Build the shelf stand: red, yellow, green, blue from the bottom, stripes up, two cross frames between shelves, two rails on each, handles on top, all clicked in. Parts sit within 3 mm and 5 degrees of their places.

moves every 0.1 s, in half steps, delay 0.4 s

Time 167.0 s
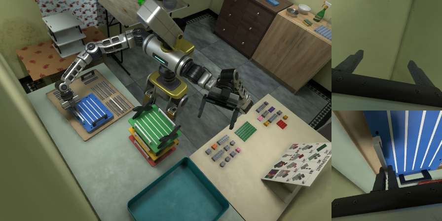C554 R393799439530591470571500570007e416724510 L564656347466517408594500465110e625704409

R500512500
R499512502
R500510500
R500512500502500501500
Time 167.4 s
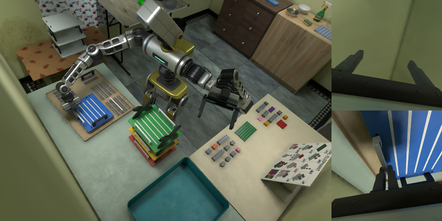C554 R393803438530591470572499570007e417727508 L564656347466517408594500465110e625704409

R500510500
R500510500
hold
R500508500
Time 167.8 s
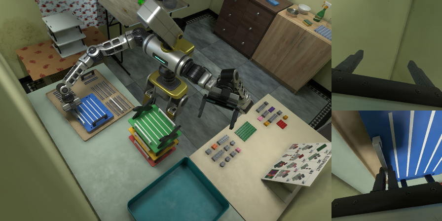C554 R393805438530591470572500570007e418728507 L564656347466517408594500465110e625704409

hold
hold
R500490500
R500470500
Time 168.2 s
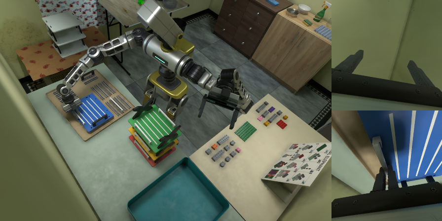C554 R393806438530591470572500570007e419729506 L564656348466517408594500465110e625704409

R500440500e481458521
R502420501
R502402501
R500394500
R500388500
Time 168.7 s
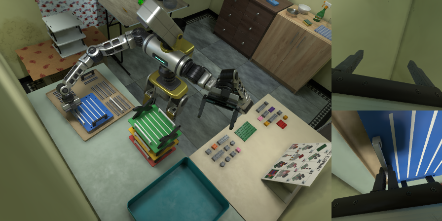C554 R393804438529591470572500570007e418727508 L564656347466517408594500465110e625704409

R502390501e490448515
R500390500e493442510
R501390498
R506390499
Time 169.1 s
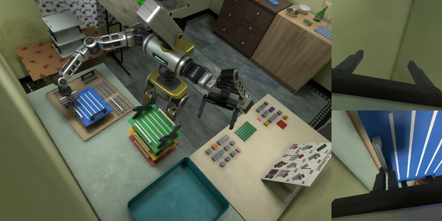C554 R393785438529591470572500570007e413716514 L564656347466517408594500465110e626703409

R512392496
R527396489
R543404478e507454493
R562418469e509456487
